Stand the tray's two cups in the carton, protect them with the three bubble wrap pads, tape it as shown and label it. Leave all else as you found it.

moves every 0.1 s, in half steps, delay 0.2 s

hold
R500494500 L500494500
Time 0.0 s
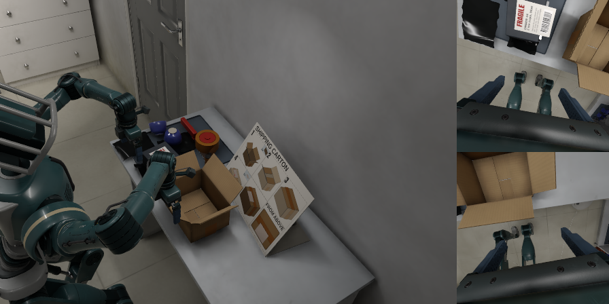C543 R464771463501600500560500420110e448698391 L425773532500600499560500420110e367735577

R500482500e500482500 L500482500e500482500
R500470500e500468500 L500470500e500468500
R500470500e502466502 L500470500e500466500
R500482500e502480502 L500482500
hold
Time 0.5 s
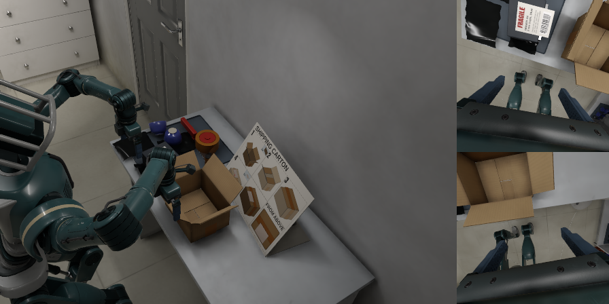C543 R464766463501600500560500420110e448693391 L425768532500600499560500420110e367730577

R500500500
hold
hold
B501501499
B508505493
B521512482
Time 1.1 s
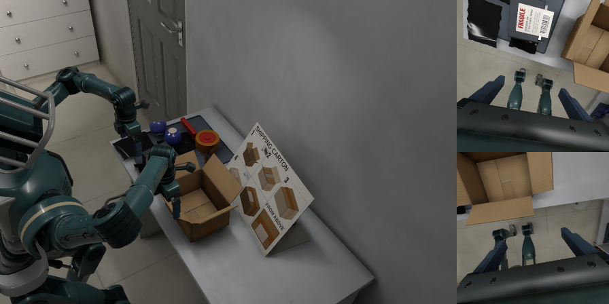C543 R464765463501600500560500420110e449692391 L425767532500600499560500420110e367729577

B534519470
B544524462
B550527457
B551528456
B546526460
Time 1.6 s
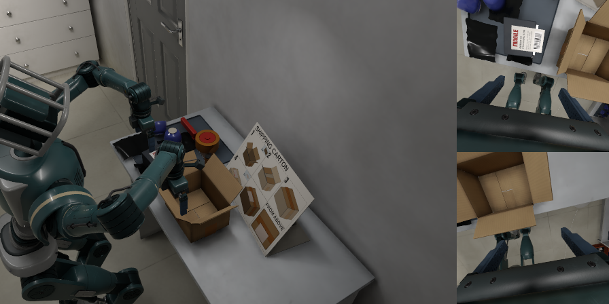C543 R473765469501600500550500413110e450692400 L442767542500600499551500414110e389729594

B537521467
B525514477
B512506489
hold
hold
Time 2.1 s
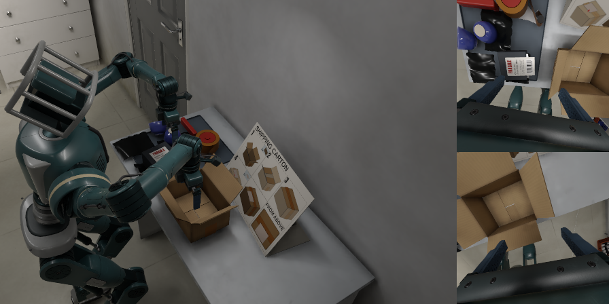C543 R483765475501600500541500409110e452692408 L460767551499600499541500409110e412729607

hold
hold
hold
hold
hold
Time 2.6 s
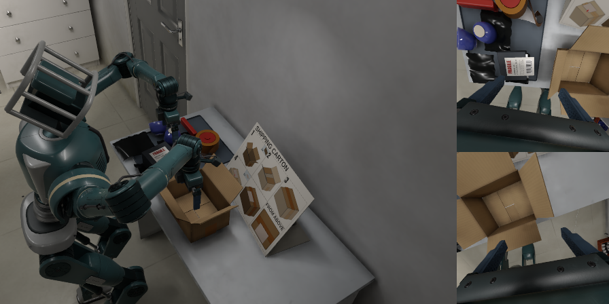C543 R482765474501600500541500409110e451692408 L459767550500600499541500409110e412729607

hold
R498500502502504502500
R495498505507510505500e495500495
R493496507511516506500e490498489
R491494509515522508500e486500486
R490490512520528511500e483500482
R490486516524534515500e481502479
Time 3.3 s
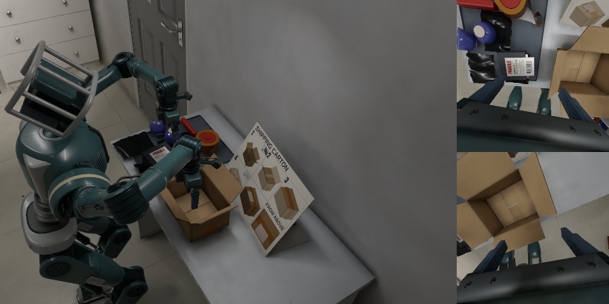C543 R481764476497600508530508405110e450692406 L459767550500600499541500409110e412729607

R493482521529540518500e478502477
R494476525534548521500e476504473
R498468529536554523500e473506470
R504460530540558526500e473510468
R514450528545562532500e471512466
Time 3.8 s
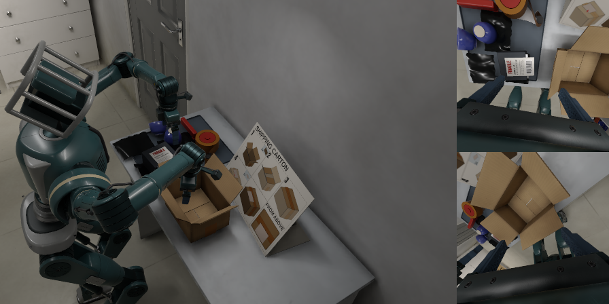C543 R479758482489592538488537408110e444693400 L459767550500600499541500409110e412729607

R524440525548566537500e469516466
R534432521553570541500e468520464
R546424513556572546500e468524462
R559418499560574552500e468526464
R570418483564574559500e468530464
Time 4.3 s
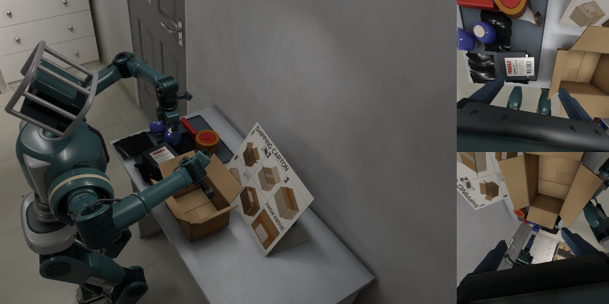C543 R487741488499561579425552459110e435697390 L459767550500600499541500409110e412729607

R580420466568574565500e470536464
R589430446571572570500e473540466
R592444427574570576500e477542467
R594464413577568581500e479546469
R591488403580564585500e483548470
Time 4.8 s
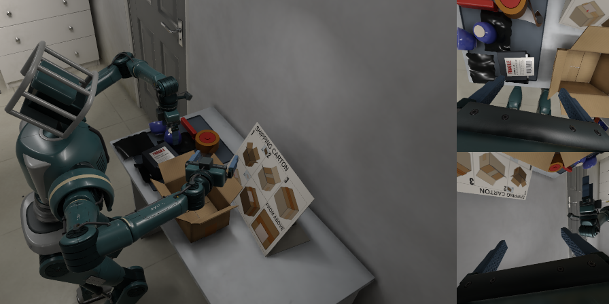C543 R509722477538515591408493539110e428707381 L459767550500600499541499409110e412729607

R584514400582558587500e488552474
R576542402582554591500
R563570410583548595500
R545590424581544597500
R528608445579540597500e504552487
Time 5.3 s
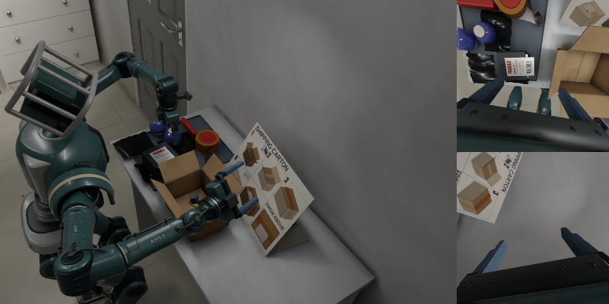C543 R530728451576504565478407531110e425719375 L459767550500600499541500409110e412729607

R509618468577534598500e508554489
R494622487571530598500e513550494
R485610496552526589500e518544497
R484582498523518571500e522540501
R485554496504508554500e525530504
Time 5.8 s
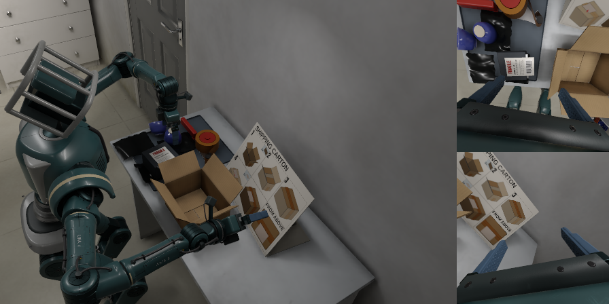C543 R532759443576538553560429464110e427732372 L459767550500600499541500409110e412729607

R481542497495500545500e525526506
R478530499494496541500e527522506
R472522504494494539500e527520508
R467518507494492537500e528514510
R463514508493490535500e526512510
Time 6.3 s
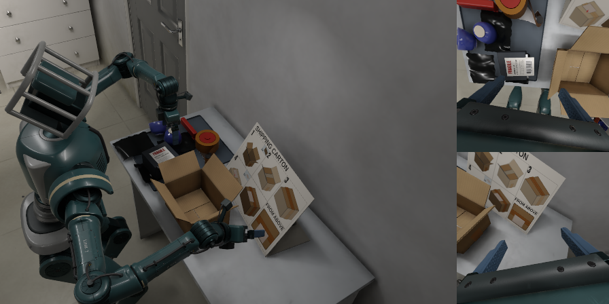C543 R527769443554567551584460464110e434739374 L459767550500600499541500409110e412729607

R462506506493490531500
R464500503492490527500
R466496503494488525500
R468494503493488523500
R470494502495490519500
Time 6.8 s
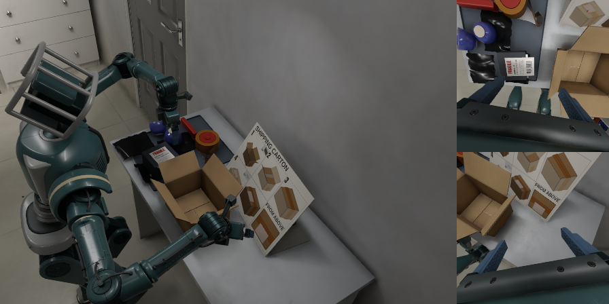C543 R516771444527582550595484474110e440741377 L459767550500600499541500409110e412729607

R472492502494490517500
R476492500496492515500
R482494499496494511500e509494505
R486494500497494509500
R492496499
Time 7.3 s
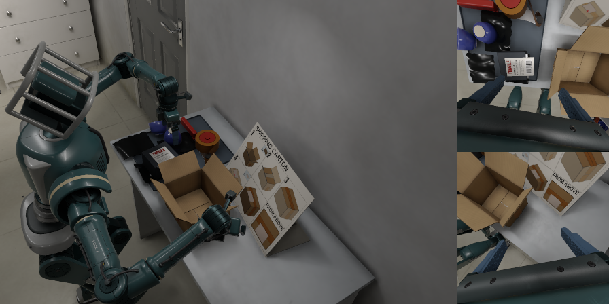C543 R509769445511587548598497482110e444741378 L459767550500600499541500409110e412729607

R496498499498498502500
hold
R500500500
hold
hold
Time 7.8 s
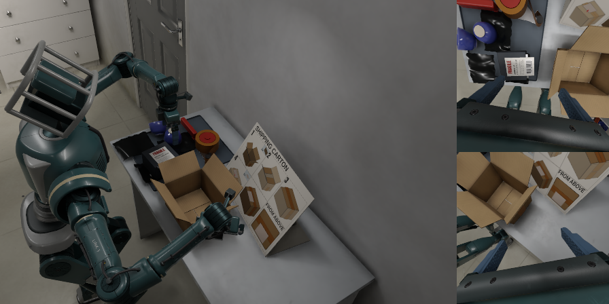C543 R508768444507588547599500485110e444741379 L459767550500600499541500409110e412729607

hold
L497500496498500500500
L495502493492498501500
L492504485484496502500e491502509
L489504479479494505500e488502512
L486500472473492506500e484504515
L483498466467490507500e480508517
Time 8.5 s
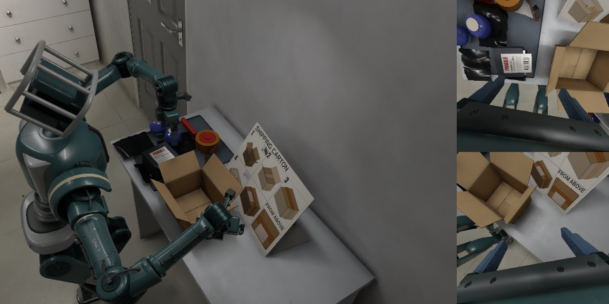C543 R508768445508588547599500485110e444741379 L457767547498599489544491411110e410729609

L482492458459486508500e475508522
L479484455453482511500e471512525
L481472452447478514500e467512525
L483460452444474515500e460512528
L489446455438468517500e456514529
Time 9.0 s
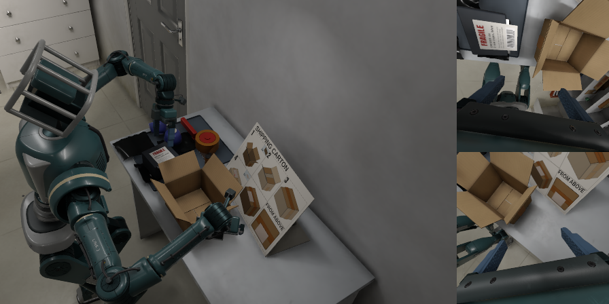C543 R508768444507588547599500485110e444741379 L453764536494587452558464427110e403732615

L496432460434462520500e452516530
L508418473431458525500e450516528
L519408489428454529500e444516529
L532404509426448531500e439518527
L546402534424442536500e435518526
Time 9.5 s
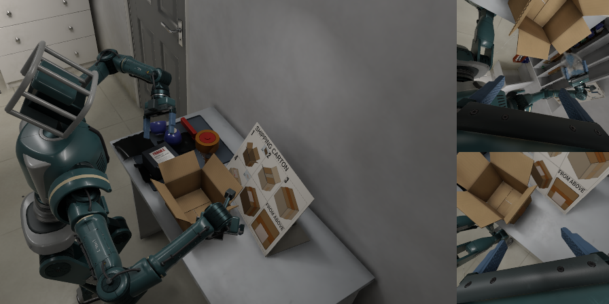C543 R508768444507588547599500485110e444741379 L453744528507543410585450483110e390735622

L558408560423438542500e433518522
L564422589424436546500e430516519
L568444615424432548500e427516515
L565470638425430552500e427514511
L556504655426430558500e424512507
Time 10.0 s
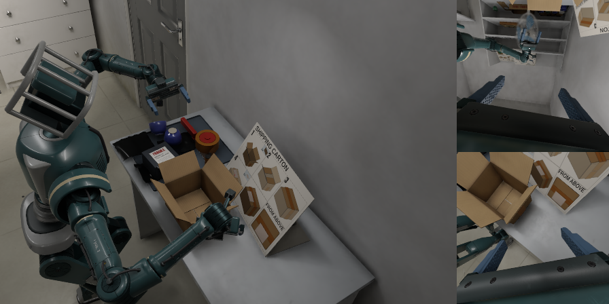C543 R508768444507588547599500485110e444741379 L468723547555491417583499556110e372739628

L541534666428430559500
L519564667431432563500
L496592658433434565500e427506497
L469612646437436566500e428506493
L444632626439440568500
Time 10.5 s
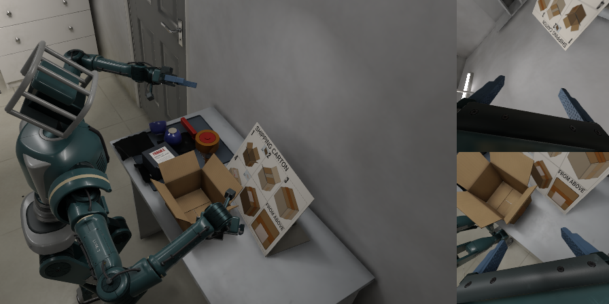C543 R508768444507588547599500485110e444741379 L476735590597499475517574565110e352741628

L420640601441444567500
L400640574443448567500
L386632548447452567500
L374620523449458566500
L371604503453464562500
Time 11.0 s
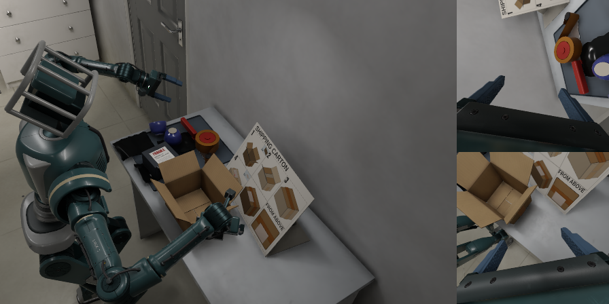C543 R508768444507588547599500485110e444741379 L452771615583555509444582508110e334742624

L371588487456468559500
L376570472462474554500
L385554465465478550500
L395540461468482545500
L407526461471486539500
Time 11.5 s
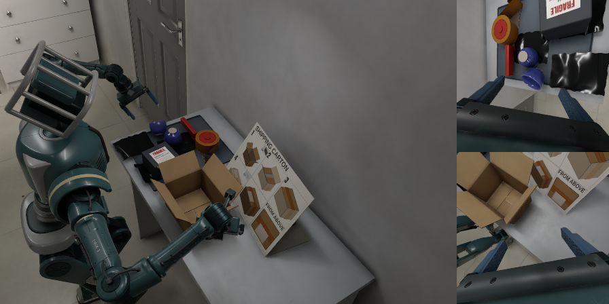C543 R508768444507588547599500485110e444741379 L418793610542591498416538463110e321741618

L422516465476490532500
L437510469480494527500e484502490
L452506475485496520500
L467502483490496514500
L482500489493498509500
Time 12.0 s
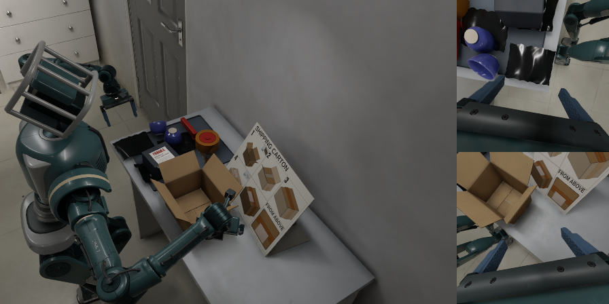C543 R508768444507588547599500485110e444742379 L398797601516597481414504450110e315740614

L493500495
hold
hold
L531526503503498495460
L562552507505498491460
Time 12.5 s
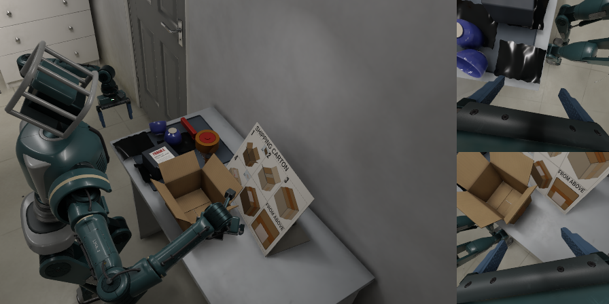C543 R508768444508588547599500485110e445742379 L396797599512597478414499449110e314740614

L572564507505498491460
L568564506505498491460
L559568501505498493460
L551574500503500495460
L538570498
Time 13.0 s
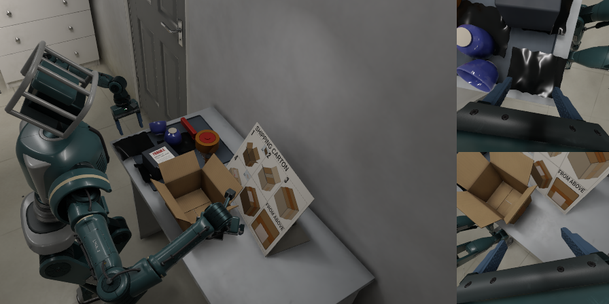C543 R508768444508588547599500485110e444742379 L412813601519597482415507448073e330743623

L526562496
L515550494
L509538495e523504507
L504520497
L504516497500500498460
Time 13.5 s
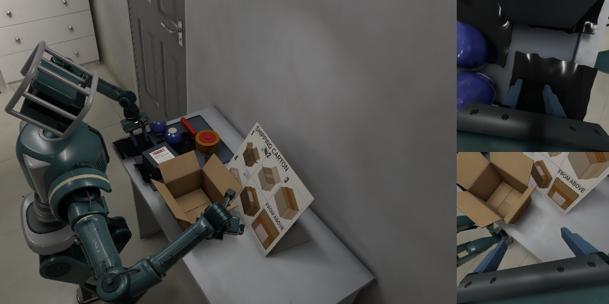C543 R508768444508588547599500485110e444741379 L419827600520596483415508448043e340747626

L502516498500500498460
L504516497500498498460
L509514503501498496500
hold
hold
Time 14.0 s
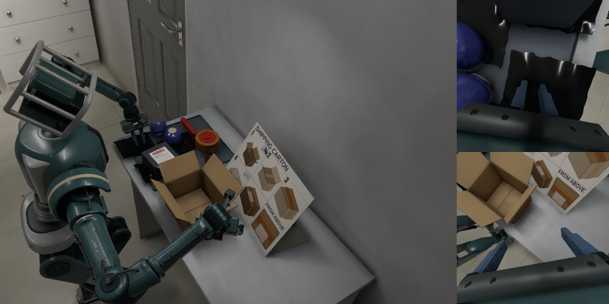C543 R508768444508588547599500485110e444741379 L418827599518597482415506448015e340747626

hold
hold
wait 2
L503512504
hold
L505512503
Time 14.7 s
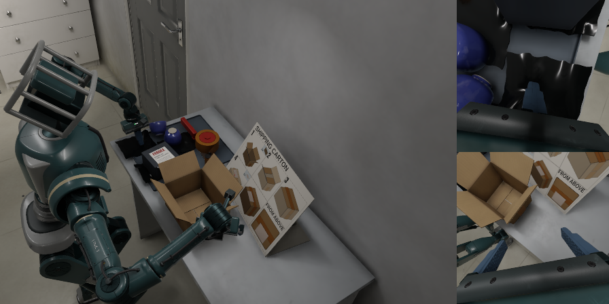C543 R508768444508588547599500485110e444741379 L419827599520596482415508448000e340747626

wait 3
L500500502
L498490500
L496482499
L493478497500500500540
R500500500 L494484499496496501540
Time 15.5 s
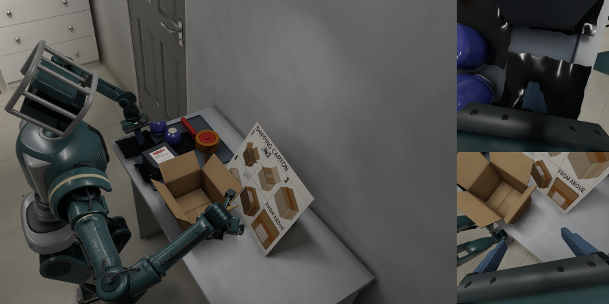C543 R508768445507588547599500485110e444741379 L418826599520596483415508448000e339747626

L496494499494492501540
L498500498492490501537
L496502499492492501500
L496502499492492501500
L496500499492490501500
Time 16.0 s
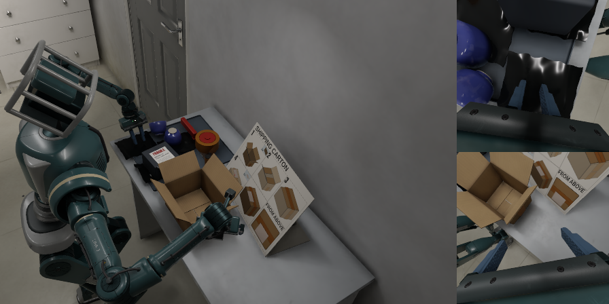C543 R508768445508588547599500485110e444741379 L417823598520596479419505442038e337746625

L496500499492490501500
L498502498492492501500
L499512496494494501500
L503520493498498500500
L505524493
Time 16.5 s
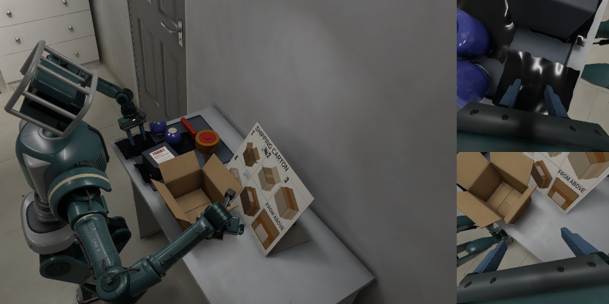C543 R508768445507588547599500485110e444741379 L416824598521594474423500436048e336745625

L505522493
L503514495
L503514495500500500490
L503514495498500500490
L502512498498500500490
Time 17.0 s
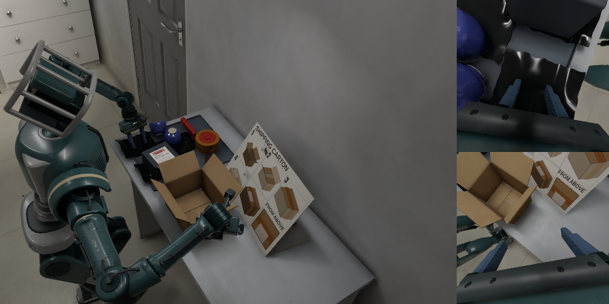C543 R508768444508588547599500485110e444741379 L417827597522594475423500436044e338746625

L500512498500500500490
L500512498500500500490
L500512498498500500490
L500512500498500502490
L498512500500500502490
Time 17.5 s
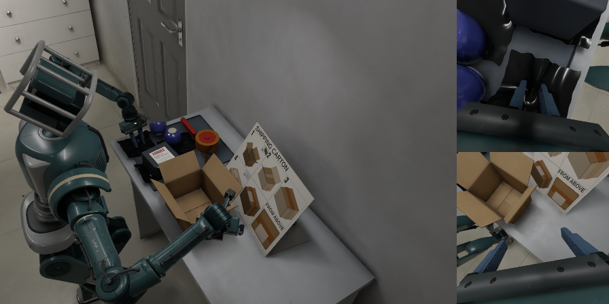C543 R508768444508588547599500485110e444741379 L417827596522594474424500436022e338747625

L498512500500500500491
L498512498500502500493
L498512500500502502495
L498512500500500502500
hold
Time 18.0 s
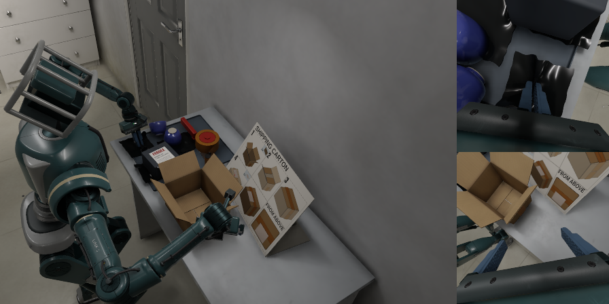C543 R508768444508588547599500485110e444741379 L418827596522594474423500436005e338747626

hold
L498512500500500502490
hold
hold
hold
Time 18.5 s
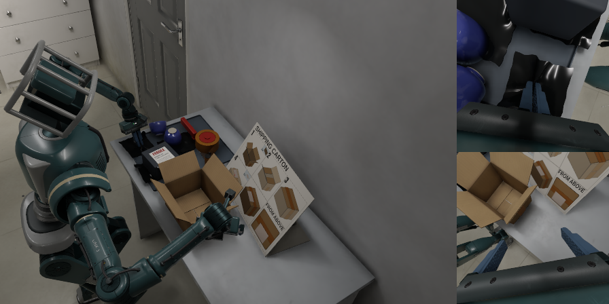C543 R508768444508588547599500485110e444741379 L417827596522594474423500436005e338747626

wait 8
L495480497
L493448495
L493426493500498500500
L491420491498496502500
L496410488497488505500
L500400484495480507500
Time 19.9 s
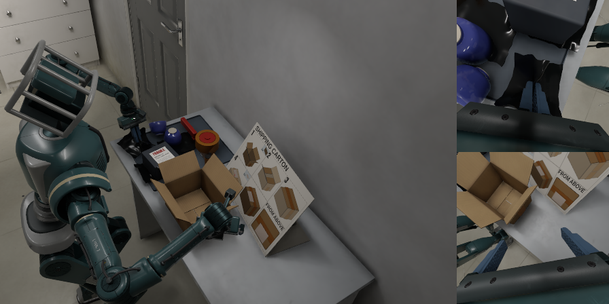C543 R508768444507588547599500485110e444741379 L416816595522594475424500435004e333744624

L501392480495474509500
L503388477495470509500
L505388477496468511500
L506390475494468511500
L513394468494466511500
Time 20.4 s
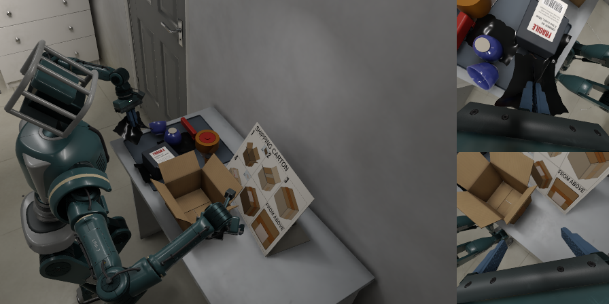C543 R508768445508588547599500485110e444741379 L416788590521595476440493420004e333741624

Re500502500 L522400460494464511500e574478519
L538412446494462513500e598466518
L553430433492462513500
L565454421494464511500
L574474416493466509500
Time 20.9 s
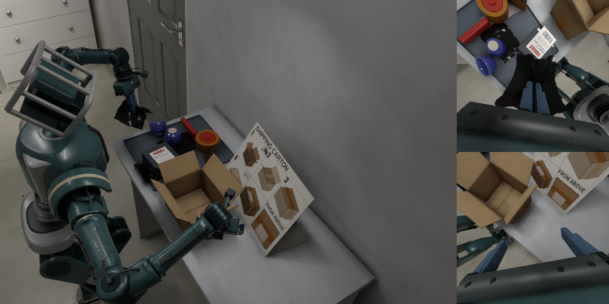C543 R508768444507588547599500485110e445742379 L422762579518596478470484406004e355735628

L576490414493468509500
L574496414493468509500
L574498414495468509500
L574498416495470509500
L574500414495470507500e597468443
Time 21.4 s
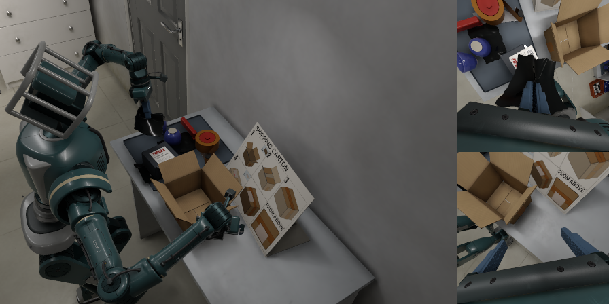C543 R508768445508588547599500485110e445742379 L442756557515596478502477403004e388725621

L576500414495470507500e589470436
L576500414495470507500e584476429
L576502416493470507500e577484424
L578500415493470507500e573484418
L576500416495470509500e567488411
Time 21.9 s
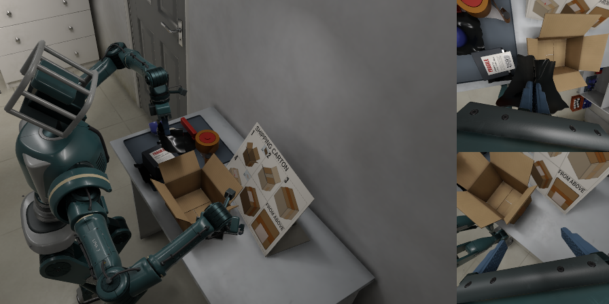C543 R508768445507588547599500485110e444741379 L462756534513597478530475408004e412718603

L576502416495470509500e561492406
L574500416495470507500e552496403
L571498421495470507500e544498402
L564498430495474507500e534500406
L545500453496482503500
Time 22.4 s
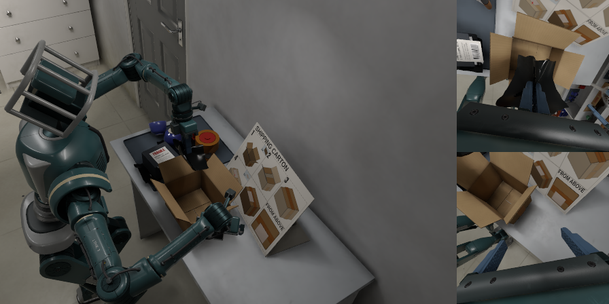C543 R508768445508588547599500485110e444741379 L482756511511597478556476421004e428716577

L523500478498490500500
hold
L504500501
hold
hold
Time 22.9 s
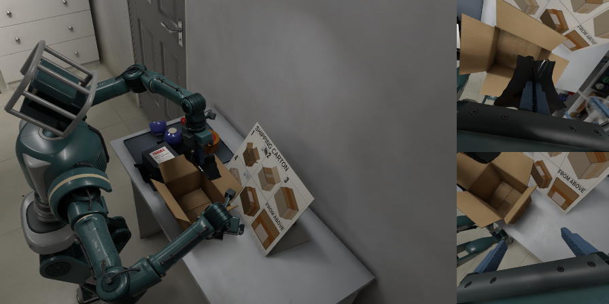C543 R508768445508588547599500485110e444741379 L490756503511597477565476428004e431716568

hold
L497544507503502504500
L494590511507506509500
L494610511508508511500
L493608509507506509500e510546500
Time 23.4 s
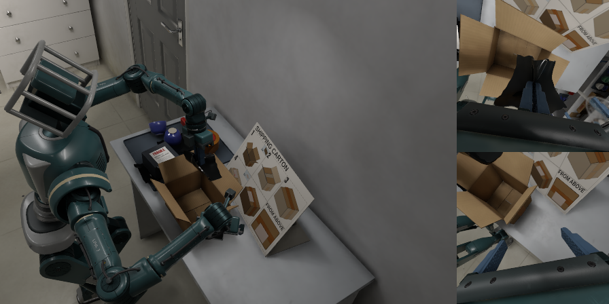C543 R508768444508588547599500485110e444741379 L489762503509597478564478427004e432721568

L493606509507506509500e510544497
L496604511507506509500
L499600508
L501596504
L500592502500500502500
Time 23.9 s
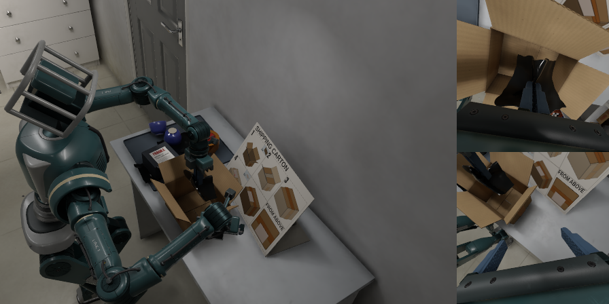C543 R508768445508588547599500485110e444741379 L488791506499599485561488422004e435735568

L500592502e503544491
L500584502
L500574502
L500564502
L500554502500500498538
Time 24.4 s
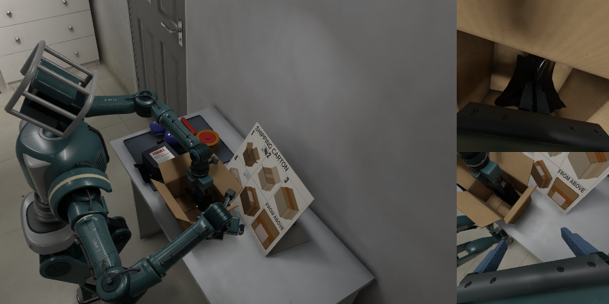C543 R508768444507588547599500485110e444741379 L488815507498599485561489422005e436747566

L500534500
hold
hold
hold
hold
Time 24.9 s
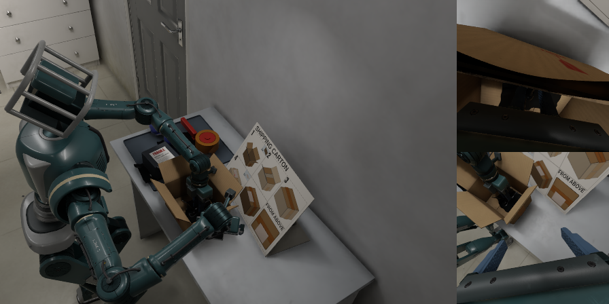C543 R508768445508588547599500485110e444741379 L488824507498599484561489422033e435752565

hold
hold
L500466500
L500430500500500500540
L500410500500502500540e503444510
Re500500500 L498408500500504500540
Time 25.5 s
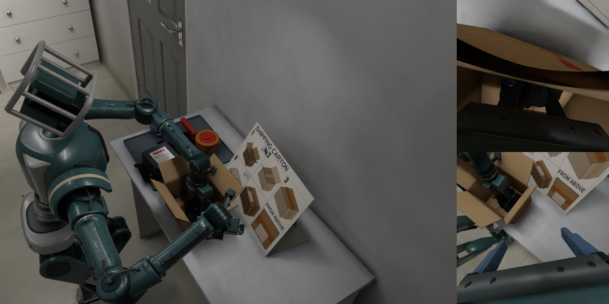C543 R508768445507588547599500485110e444741379 L488819507499599484561488422043e435748567

L496400501500506498540
L494392501497506496540
L494392501497506494500
L497390505497508494500
L491394518499512494500
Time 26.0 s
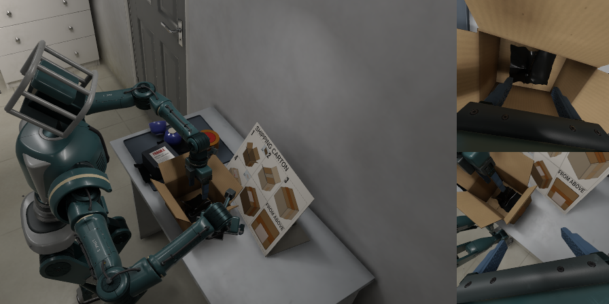C543 R508768445507588547599500485110e444741379 L487793507500599483558486419088e434732571

L483404535501518492500
L475430562502526488500e467458562
L468458586506530485500
L463482601508532485500
L461496605510534484500
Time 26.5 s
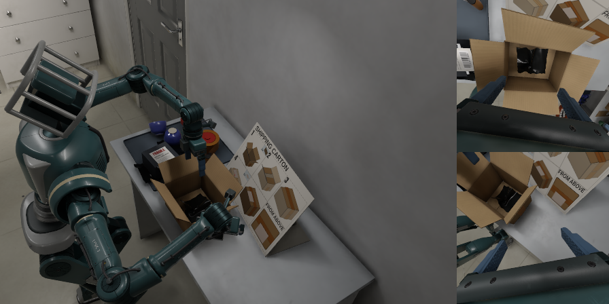C543 R508768444507588547599500485110e445742379 L483769517507598484542482411106e427721584

L460502607510534484500e435504593
L461502605510534484500e428504588
L461500605510534484500
L461502605510534484500
L463502605510532484500
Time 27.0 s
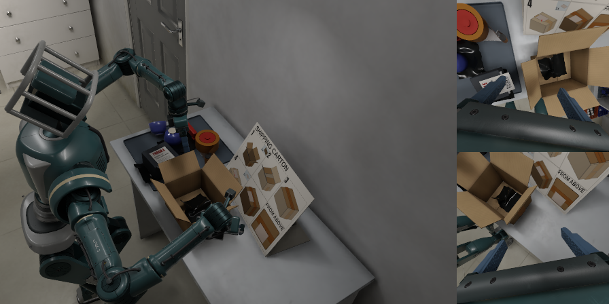C543 R508768445507588547599500485110e444741379 L472767545518598488509486401106e408723609

L463502605510532484500
L463508601510532486500e405524551
L463518601508532487500e401526543
L464530598504530489500
L464540594502528490500
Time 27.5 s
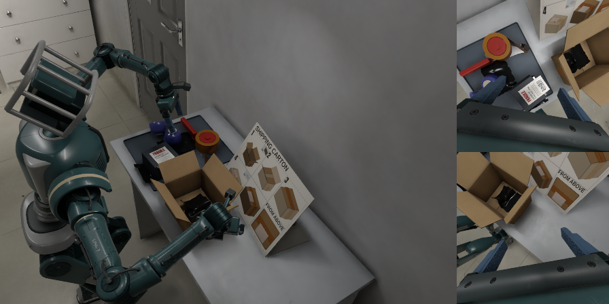C543 R508768444507588547599500485110e444741379 L461769573529595489478496403106e383730624

L465554588501526492500
L468562584501524492500
L470568579499522494500
L469572577497522494500
L473568573497520496500
